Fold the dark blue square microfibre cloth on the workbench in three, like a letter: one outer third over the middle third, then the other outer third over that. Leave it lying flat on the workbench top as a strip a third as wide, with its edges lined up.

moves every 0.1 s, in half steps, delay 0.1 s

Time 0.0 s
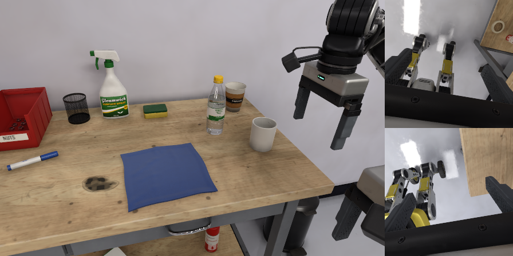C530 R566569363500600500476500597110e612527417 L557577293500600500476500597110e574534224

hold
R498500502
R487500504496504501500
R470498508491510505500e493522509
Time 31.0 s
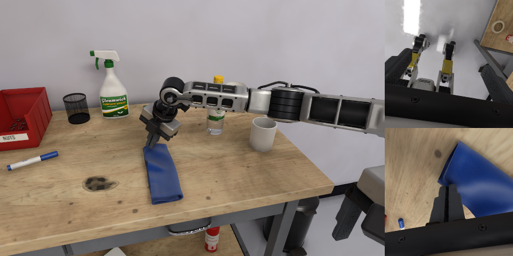C530 R470618419463591518579541454003e561569396 L557577293500600500476500597110e574534224

R493512505503500509500
hold
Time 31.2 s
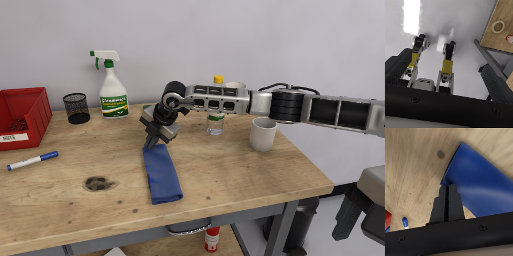C530 R469619419459589519576545454003e562570397 L557577293500600500476500597110e574534224

hold
hold
R495500503500500500510
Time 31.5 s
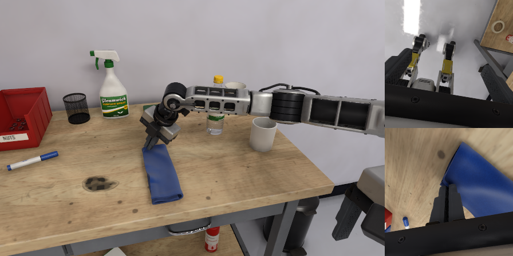C530 R468620419459589519576546454003e563571397 L557577293500600500476500597110e574534224

R491498505500500500521
R490490502
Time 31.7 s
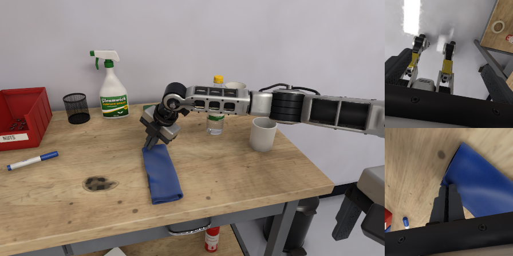C530 R468620420459589519576545454008e562570397 L557577293500600500476500597110e574534224

R491482503500500500518
R502462500
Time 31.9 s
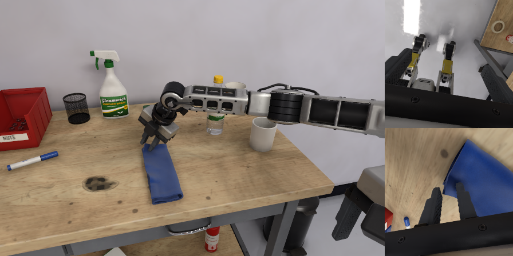C530 R467619420459589519576545454024e561570396 L557577293500600500476500597110e574534224

R517442495500500500508
R542434490
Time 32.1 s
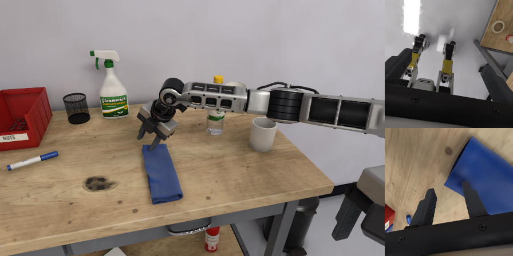C530 R467615420459589519576545454042e560568396 L557577293500600500476500597110e574534224

R568440482500500500506
R584450479
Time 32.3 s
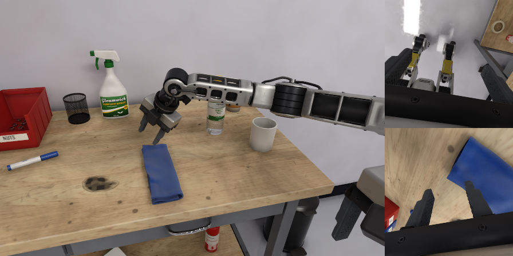C530 R471608419458589519576546454050e565567401 L557577293500600500476500597110e574534224

R590458478500500498505
R592462478
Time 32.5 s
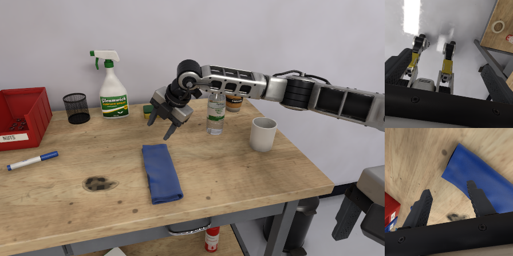C530 R480602417458589520576546454056e574565409 L557577293500600500476500597110e574534224

R594462478498500498506
R595462476
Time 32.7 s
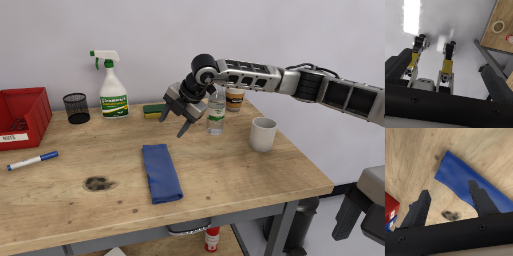C530 R489598415458589520576546454061e583561414 L557577293500600500476500597110e574534224

R590464478498500498503
R578468482
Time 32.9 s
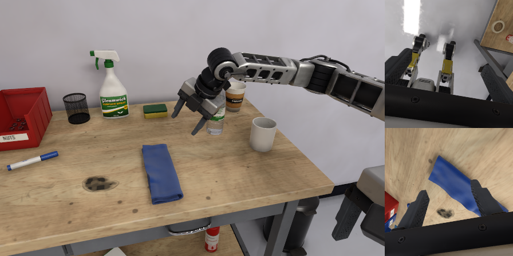C530 R499594412458589520576546454067e591556419 L557577293500600500476500597110e574534224

R559476485
R534488491
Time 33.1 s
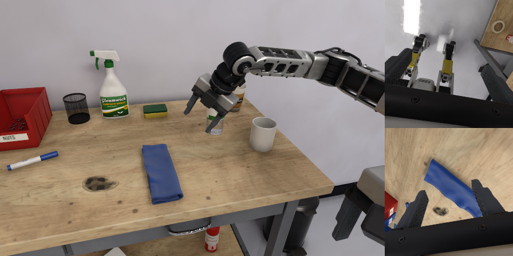C530 R508590410459589520576546454070e599552421 L557577293500600500476500597110e574534224

hold
R500500500500500500500
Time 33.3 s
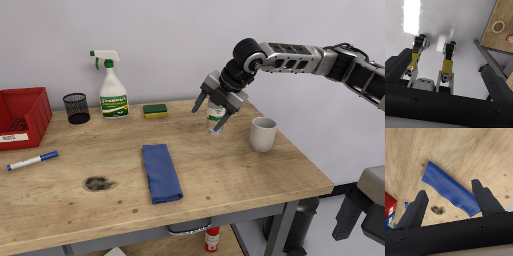C530 R512588409459589520576546454070e602550421 L557577293500600500476500597110e574534224

hold
R500500500
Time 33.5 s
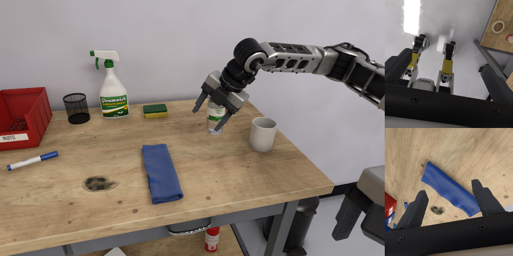C530 R512588409459589520576545454070e603550421 L557577293500600500476500597110e574534224

hold
hold
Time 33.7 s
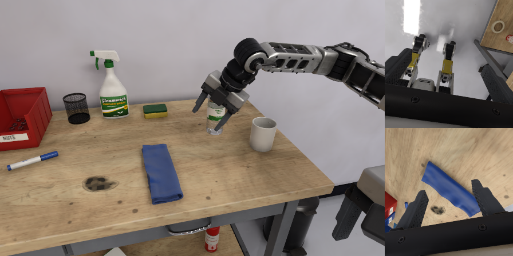C530 R512588409459589520576546454070e603550421 L557577293500600500476500597110e574534224

hold
hold
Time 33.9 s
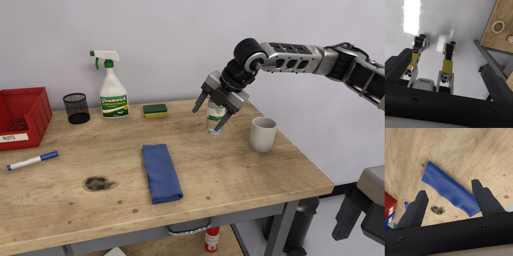C530 R512588409459589520576546454070e603549421 L557577293500600500476500597110e574534224

hold
hold
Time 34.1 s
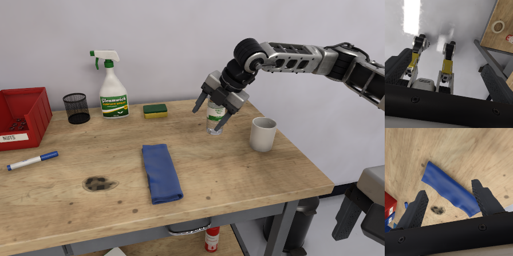C530 R512588409459589520576546454070e603549421 L557577293500600500476500597110e574534224

done
